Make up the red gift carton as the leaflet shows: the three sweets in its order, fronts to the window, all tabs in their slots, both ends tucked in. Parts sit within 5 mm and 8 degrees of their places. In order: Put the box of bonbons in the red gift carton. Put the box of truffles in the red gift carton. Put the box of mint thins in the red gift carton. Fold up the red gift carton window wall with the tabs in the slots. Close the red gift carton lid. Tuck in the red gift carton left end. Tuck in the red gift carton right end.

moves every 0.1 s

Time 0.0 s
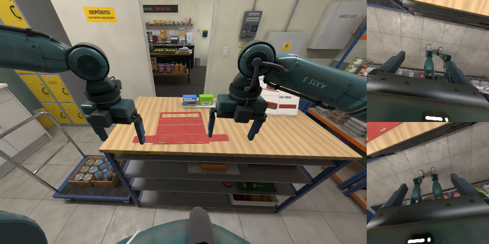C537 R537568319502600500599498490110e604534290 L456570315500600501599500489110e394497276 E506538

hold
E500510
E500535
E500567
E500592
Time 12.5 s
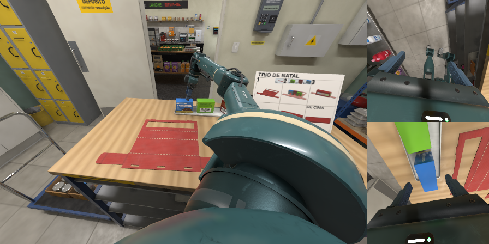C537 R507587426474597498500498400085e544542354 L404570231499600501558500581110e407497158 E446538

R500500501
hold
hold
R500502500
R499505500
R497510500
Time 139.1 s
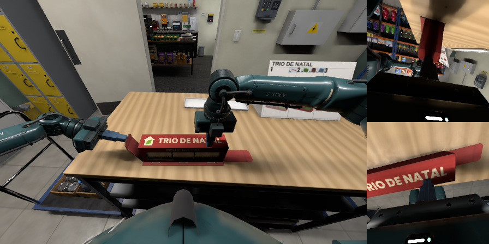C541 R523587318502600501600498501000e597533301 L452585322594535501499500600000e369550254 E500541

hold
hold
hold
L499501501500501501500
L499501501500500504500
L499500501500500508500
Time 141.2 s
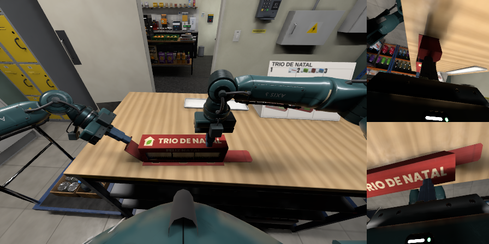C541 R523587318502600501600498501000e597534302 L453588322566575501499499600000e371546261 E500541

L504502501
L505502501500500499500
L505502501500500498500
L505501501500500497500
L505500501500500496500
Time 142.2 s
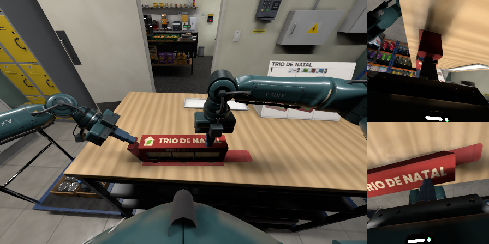C541 R523587318502600501600498501000e596534302 L457589322571571501499499600000e372547262 E500541

hold
L501501501500500498500
L502501501500500497500
L503500501499500496500
L503499501500500494500
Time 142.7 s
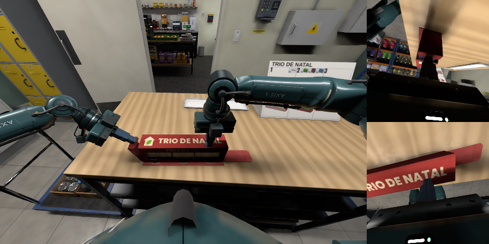C541 R523587318502600501600498501000e596534302 L458589322573568501499500600000e372548262 E500541

L504499501500500493500
L504500501500500493500
L505500501500500493500
L504500501500500494500
L504500501500500494500
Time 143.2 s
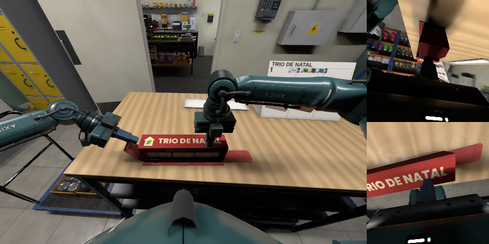C541 R523587318502600501600498501000e596534302 L461588322581559501499500600000e371549261 E500541

L505499500500500493500
L505499500500500493500
L504499501500500494500
L503500501500500496500
L502500501500500497500
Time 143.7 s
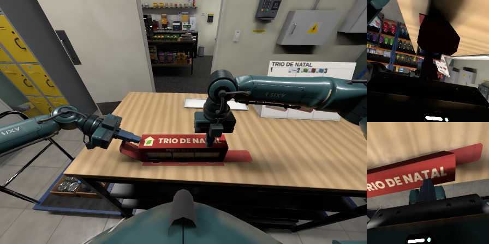C541 R523587318502600501600498501000e597534302 L463587322587550501499499600000e372551260 E500541

hold
hold
L500500501
L500499501500500499500
L500497501500500498500
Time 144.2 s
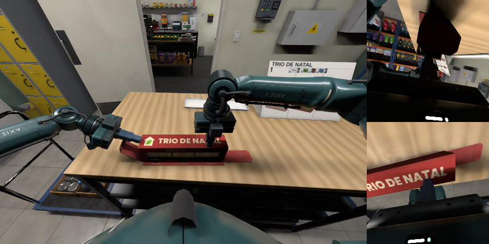C541 R523587318502600501600498501000e596534302 L464587322588548501499499600000e372551260 E500541

L499496500500500497500
L496496500500500494500
L494498501500500492500
L491499501500500491500
L489500501500500490500
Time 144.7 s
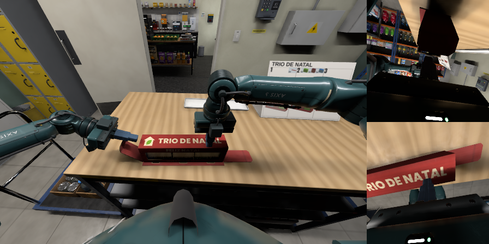C541 R523587318502600501600498501000e596534302 L461585322593538501499499600000e371552258 E500541

L489502500499500490500
L491504501499500491500
L494505501500500493500
L496504501500500495500
hold
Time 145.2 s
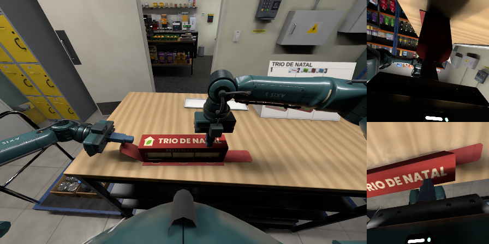C541 R523587318502600501600498501000e597534302 L457586322597524501499500600000e371555256 E500541

hold
hold
L497500500500500502500
L492499500500500505500
R499506500 L486498501500500509500
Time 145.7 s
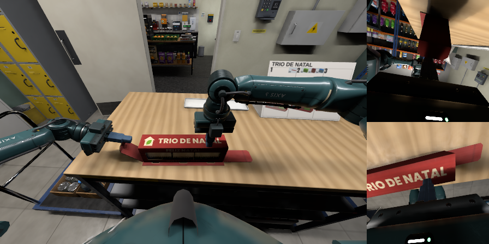C541 R523587318502600501600498501000e597534302 L455586322596528501499500600000e370554255 E500541

L481497501500500513500
L480498501500500515500
R500506500 L482499501500500515500
L484502500500500515500
R500505501 L486505500500500515500
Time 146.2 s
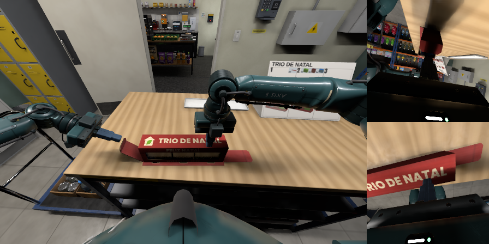C541 R523587318502600501600498501000e597534302 L446586322586551501499499600000e369549252 E500541

R501505501 L488509500499500515500
L490512501499500515500
L494515501500500512500
L497517501500500509500
L499517500500500506500
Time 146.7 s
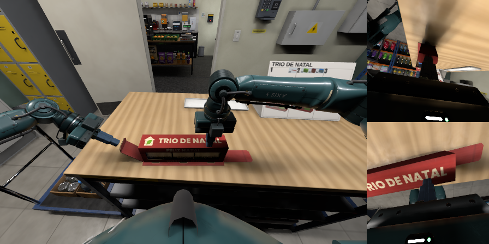C541 R523587318501600500600498501000e597534301 L442593322571570501499499600000e369548253 E500541

L501514500500500504500
L505509500500500503500
L510502501e502498507
L512496501500500502500
L512492501500500504500
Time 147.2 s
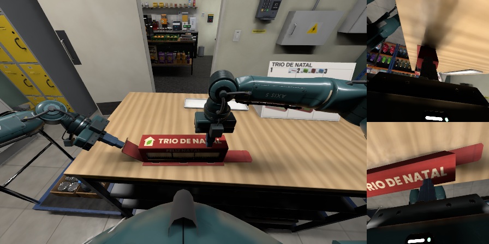C541 R523588318501600500600499501000e597534301 L445595322568573501499499600000e370548256 E500541

L512492501500500505500
L512492501500500506500
L512493501499500507500
L511495501499500507500
L509497501500500509500
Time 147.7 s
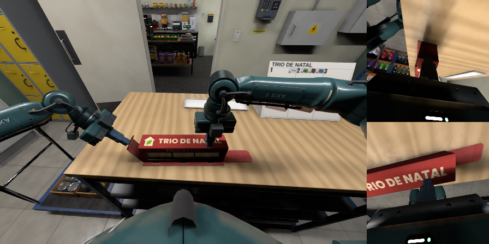C541 R523588318501600500600499502000e597534301 L451592322560580501499500600000e372547262 E500541

L506498501500500511500
L504499500500500513500
L503501500500500515500
L502501501500500515500
L501501501500500515500
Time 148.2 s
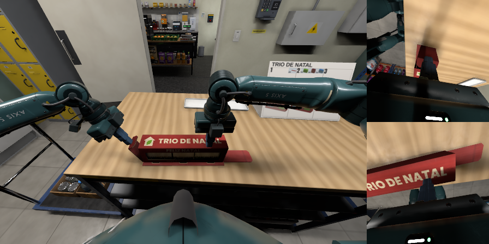C541 R523588318501600500600499502000e597534301 L453591322536593501499499600000e376546270 E500541

L501501501500500515500
L501501501499500515500e512491521
L501502500499500515500
L501501500500500515500
L502502500500500515500
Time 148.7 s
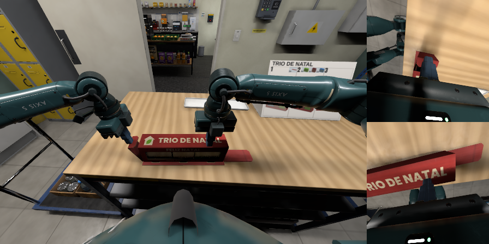C541 R523587318501600500600499502000e597533301 L453590322510600501499499600000e382541281 E500541

L503502500500500515500
L503502500499500511500
L503503500499500507500
hold
hold
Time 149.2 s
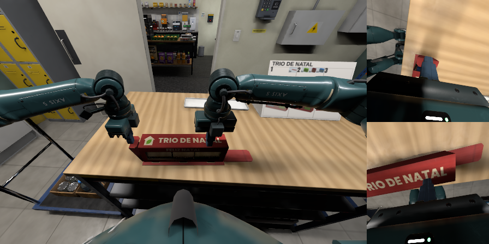C541 R523587318501600501600499502000e597533301 L453590322495600501499499600000e389539288 E500541

hold
hold
L502503500
hold
L504502501
L506502501
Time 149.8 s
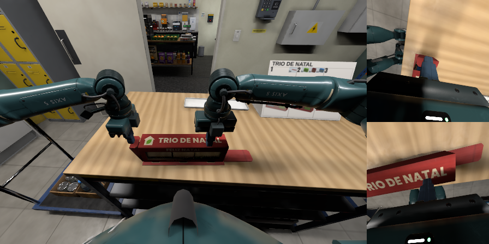C541 R523587318501600501600499502000e597533301 L454590322494600501499499600000e389539289 E500541

L506501500
L506502500
L506502500
L506502500
L506502500
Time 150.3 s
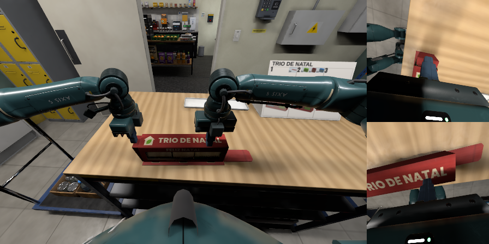C541 R523587318501600501600499502000e597533301 L457589322495600501499499600000e391539291 E500541

L506502500
L505503500
L503503501
hold
hold
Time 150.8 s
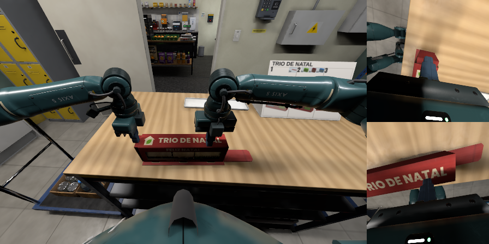C541 R523587318501600501600499502000e597533301 L458589322495600501499499600000e392538292 E500541

L501503500500501498500
L501503500500501496500
L500503500500500492500
L500503501499500488500
L500503501499500486500
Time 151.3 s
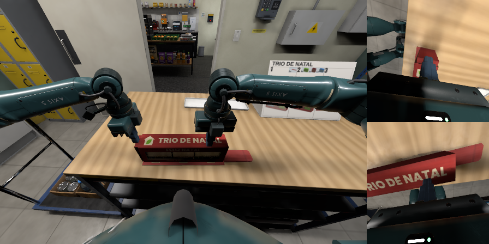C541 R523587318501600501600499502000e597533301 L459589322507600501499499600000e389540288 E500541

L500503501500500486500
L500503501500500486500
L501503501500500487500
L500503501500500487500
L500503501500500486500
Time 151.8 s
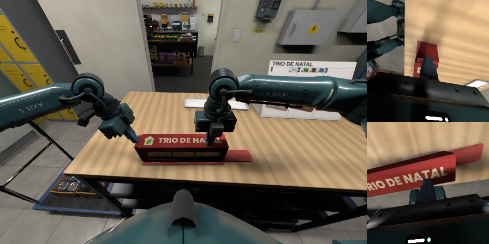C541 R523587318501600501600499502000e597533301 L459589322530595501499499600000e381544279 E500541

L500502501500500486500
L500502501500500487500
L501502500500500487500
L501501500500500486500
L501501500500500486500
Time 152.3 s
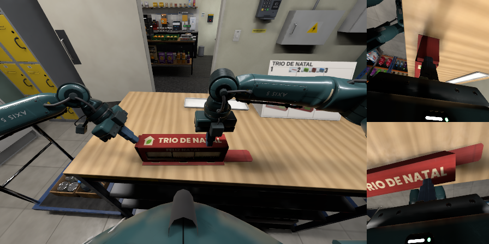C541 R523587318501600500600499502000e597533301 L460589322552585501499499600000e376547271 E500541

L500501501500500487500
L501500501500500487500
L502500501500500487500
L502500501500500487500
L501500501500500487500
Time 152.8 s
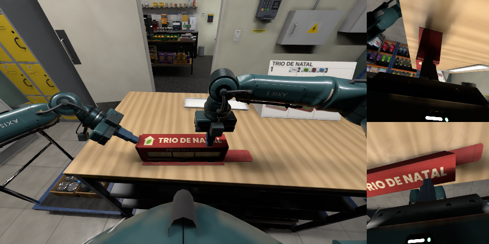C541 R523587318501600500600499502000e597533301 L460588322571571501499500600000e373550264 E500541

L501500502500499487500
L502500501500500487500e497501492
L502501501500500487500
L502501501500500488500
L502501501500500488500
